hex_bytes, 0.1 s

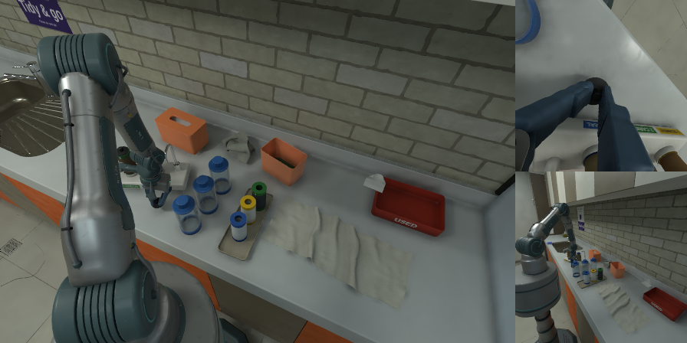R -376 850 579, -19 98 0, -98 -19 3, 14. Base. Camera 901, 1 76 65, 100 -1 0

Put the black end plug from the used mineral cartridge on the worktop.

8047F981E800800800F2B800800800
